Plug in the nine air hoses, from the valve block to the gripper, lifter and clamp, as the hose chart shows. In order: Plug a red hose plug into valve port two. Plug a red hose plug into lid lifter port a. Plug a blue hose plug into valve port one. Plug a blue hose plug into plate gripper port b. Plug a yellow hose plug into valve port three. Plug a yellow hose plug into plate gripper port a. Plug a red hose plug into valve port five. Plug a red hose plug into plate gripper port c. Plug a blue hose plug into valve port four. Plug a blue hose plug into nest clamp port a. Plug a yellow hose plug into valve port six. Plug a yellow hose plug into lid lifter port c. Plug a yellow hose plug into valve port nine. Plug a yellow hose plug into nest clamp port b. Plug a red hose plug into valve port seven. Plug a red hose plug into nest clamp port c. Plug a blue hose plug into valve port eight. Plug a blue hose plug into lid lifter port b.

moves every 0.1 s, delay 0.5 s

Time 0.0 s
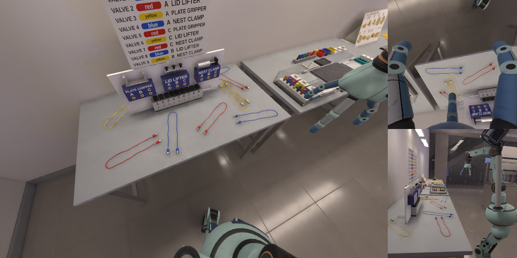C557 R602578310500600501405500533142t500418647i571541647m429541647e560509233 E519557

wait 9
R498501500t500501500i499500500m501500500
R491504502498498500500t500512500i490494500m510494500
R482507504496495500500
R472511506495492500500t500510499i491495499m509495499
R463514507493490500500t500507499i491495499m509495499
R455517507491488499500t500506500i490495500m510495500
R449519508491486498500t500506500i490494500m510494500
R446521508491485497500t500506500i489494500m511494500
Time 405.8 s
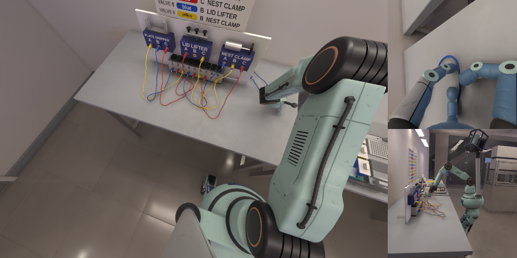C568 R630664353572564529441577477009t500500647i517509608m484509609e574549294 E518568

R476502457499510500500
R477502459499510500500
R478502461499509500500
R481502466499508501500
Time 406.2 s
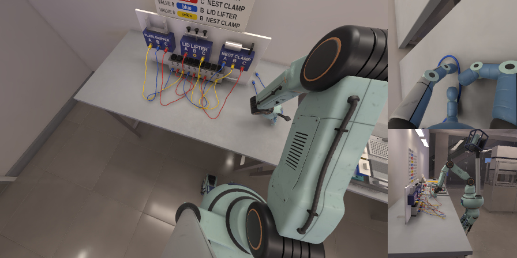C568 R619664334575564519438577485009t500500646i517509608m484509609e568543292 E518568

R485501472499507501500
R488501478499505500500
R492502485499504500500t500504498
R496502492
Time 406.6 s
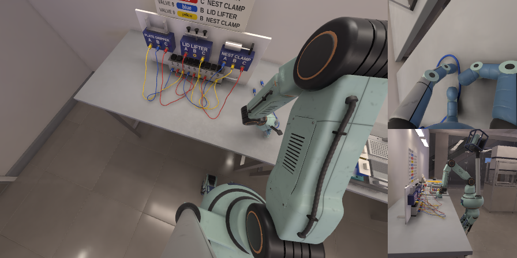C568 R609664315577564508437577494010t500501646i517509608m484509609e561540291 E518568

Rt500503499
hold
R500502500t500503499
R500499500500500500500t500502499
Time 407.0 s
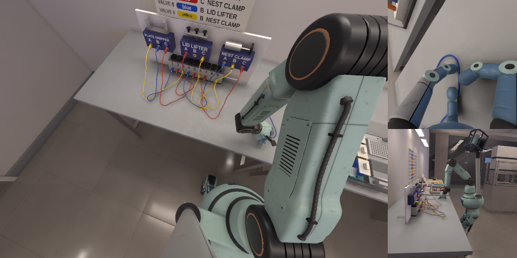C568 R602664303577564501436577500010t500502646i517509608m484509609e556538290 E518568

R500495500
R500490500
R500480500499501500500t500498500
R501472501t500497501
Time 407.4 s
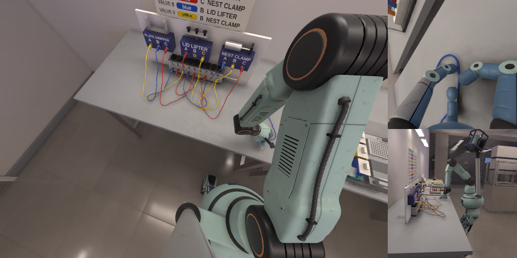C568 R601664301577564500436577501010t500501646i517509608m484509609e555538290 E518568

R501469501
R500470500500500500500
R500474500
R500479500
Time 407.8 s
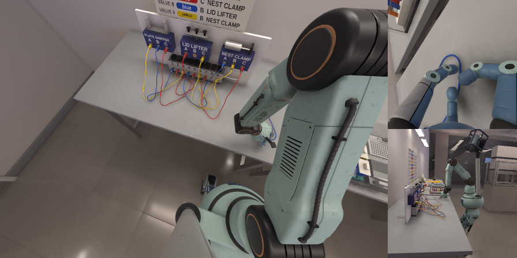C568 R600661301577564500436577501011t500503645i517509608m484509609e555536288 E518568

R500489500
R500497500
hold
hold
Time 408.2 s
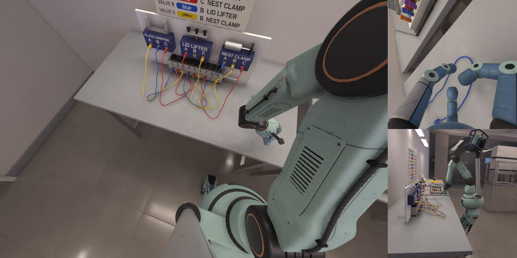C568 R601648301577564499436577501009t500500646i517509608m484509609e555525278 E518568

R500500500
Rt500488505i503502511m497502511
Rt500461509i517510531m482510531
Rt500442506i540523538m460523538
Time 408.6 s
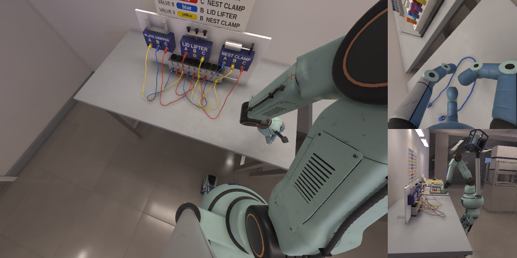C568 R601644301577564499436577501009t500500646i517509608m484509609e555521273 E518568

Rt500438498i548528526m451528526
Rt500458494i535520509m465520509
Rt500474492i520512498m480512498
Rt500488495i508505498
hold
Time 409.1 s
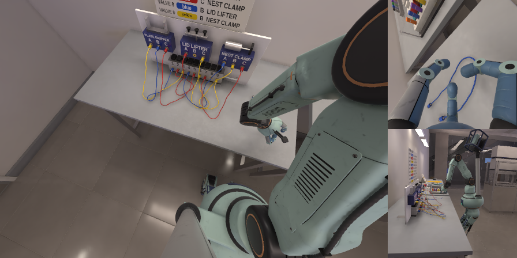C568 R601644301577564499436577501038t500476654i525514630m475514630e555521273 E518568

Rt500504499i495497500m505497500
R500500502503502502500t500514500i489494500m511494500
R499500504506505503500i490494500m510494500
R499500505509508505500t500509499i491495499m509495499
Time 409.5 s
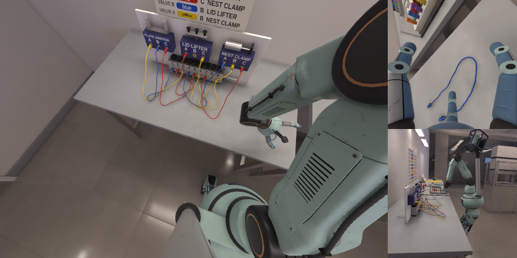C568 R601644301577564499436577501142t500422648i569540647m431539647e555522273 E518568

R499500507512511506500t500505500i491495500m510494500
R498499508515513507500t500504500i490494500m510494500
R498499510516514508500t500505500i490494500m511494500
R498499511517515509500t500506500i490494500m510494500
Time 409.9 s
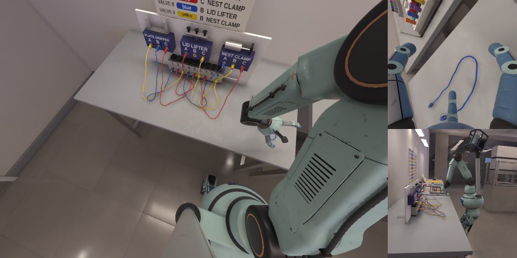C568 R601644301576565499435576504128t500428647i563536647m437536647e555521272 E518568

R498500511517516510500t500508500i490494500m510494500
R498500511516516510500t500508500i490494499m510494498
R498499511516516509500t500509500i490494495m510494494
R497499511516516509500t500509500i490494491m510494490
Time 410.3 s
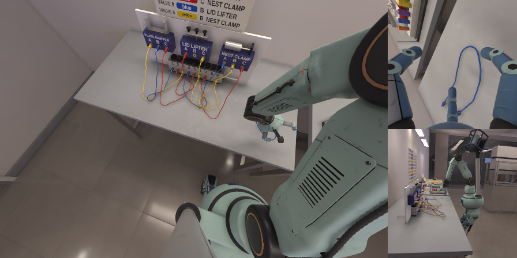C568 R600644305569572500431566530106t500436647i552530647m449530647e557519270 E518568

R497499511515516510500t500509500i489494487m511494488
R498499512515517510500t500511494i490494490m510494491
R498500513515517510500t500512490i491495494m510495495
R498500513514517510500t500512488i491495499m509495499
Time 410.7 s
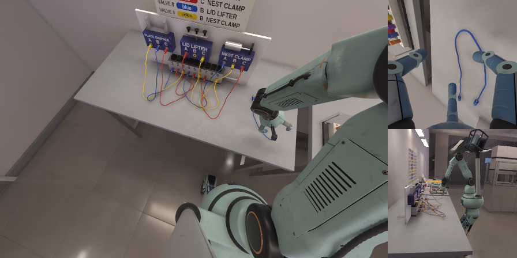C568 R598644310559581504434545561081t500445647i540523646m461522646e559517266 E518568

R497499512514517510500t500512491i495498500m504498500
R497499512514516510500t500509495i496498500m504497500
R498499513514516510500t500507498i497498500
R498499513514517511500t500505499i497498500
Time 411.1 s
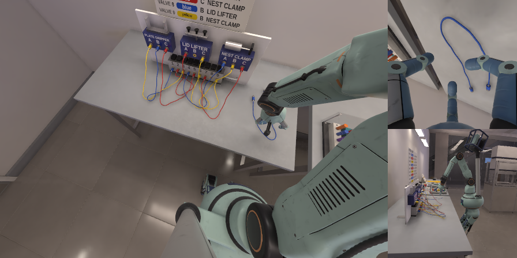C568 R597643315549587510449519584052t500458644i526515633m474515633e560516263 E518568

R497500512513517511500t500504500
R498500512512516510500t500505500
R498500511511516510500t500504499i497498498m503499498
R499500509510516510500t500503500i500499500m501500500
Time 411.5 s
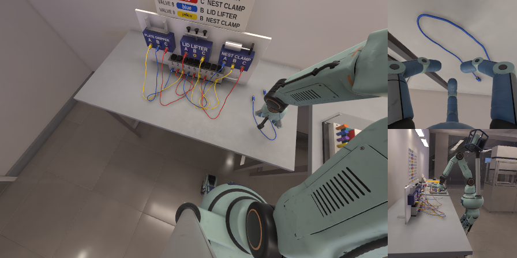C568 R596643321539590518471494595033t500472633i520512633m481511633e562515262 E518568

R501500508509516510500t500502499i496498498m504498498
R502501505508517509500t500501501i501501501m499501501
R503502503507517508500
R502503504507517509500
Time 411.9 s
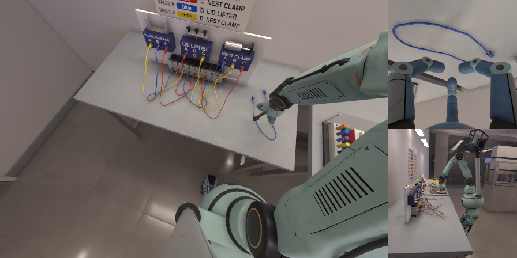C568 R594643327530592527499472596026t500478633i517510633m482510632e563515261 E518568

R500503507508517510500
R494499517513516513500
R489495526517515516500
R490496524516516516500
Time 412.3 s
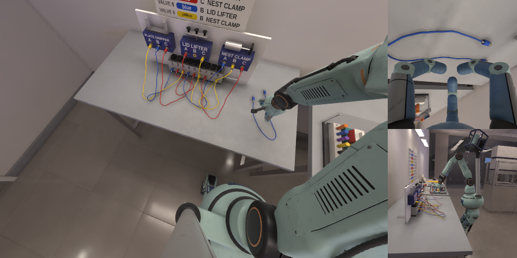C568 R595643330525592532527462588021t500480632i515509632m484509632e565515261 E518568

R493499518513517516500
R495501514511517516500
R496503513510516515500
R498508514509513512500
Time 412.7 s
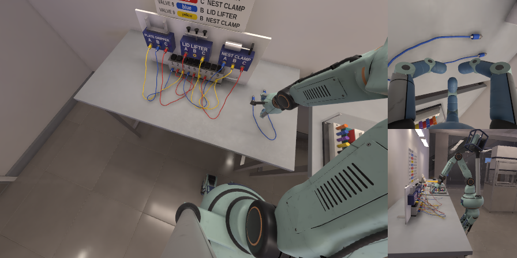C568 R593643336517589541555456571024t500480633i517510633m483510632e566516262 E518568

R499514514507510509500
R500516512504506506500
R500515510503503503500
R500509505502502501500
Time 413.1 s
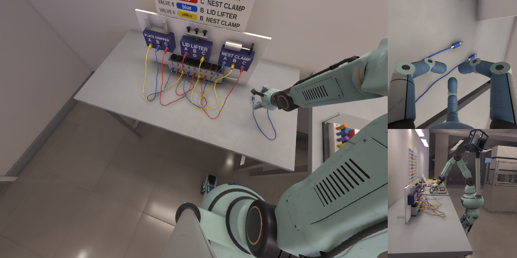C568 R590643344509583555580461545024t500480633i517510633m483510632e568518265 E518568

R500503501
hold
hold
R501509507500501500500
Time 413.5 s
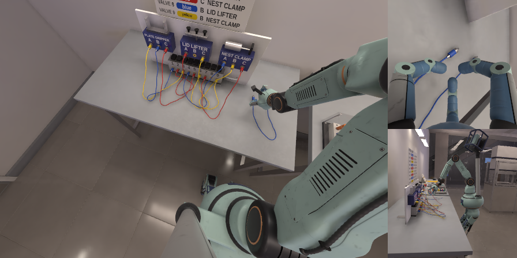C568 R589649350507579561590469531024t500480633i517510633m483510632e570523271 E518568

R503518513499502501500
R503522516499503501500
R503521515500503500500
R502517511
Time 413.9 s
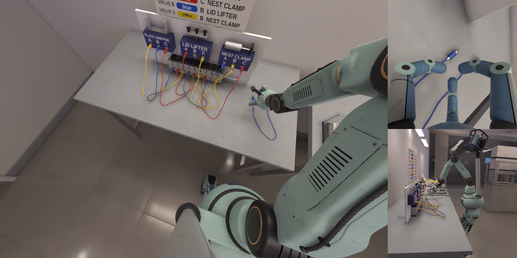C568 R590650351507579561590469529024t500480633i517510633m483510632e571524273 E518568

R501512507
R501508504
R501506501
hold
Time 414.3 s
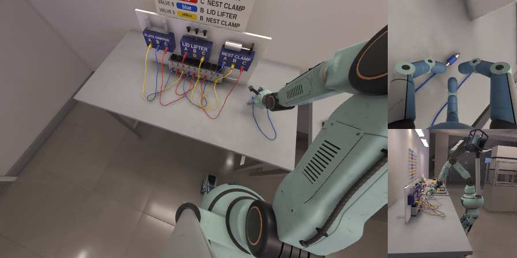C568 R591658356509579560592470527024t500480633i517510633m483510632e572530279 E518568

hold
hold
R500501500500501500500
R499502500500502500500
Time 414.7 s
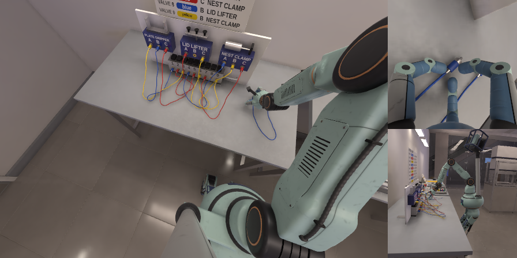C568 R591663359509579561592470526024t500480633i517510633m483510632e573535284 E518568

R499503500
R500506499
R500506500
R500505500t500499500
Rt500505500i496497500m504497500
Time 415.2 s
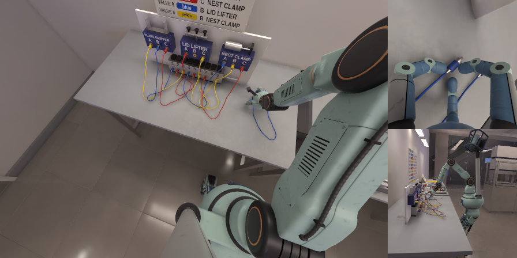C568 R591663359510579561592469525024t500480633i517510633m483510632e574536285 E518568

R501503500m503497500
Ri495497500
R501502500t500504501i495497500m503497501
Ri499500500m503497501
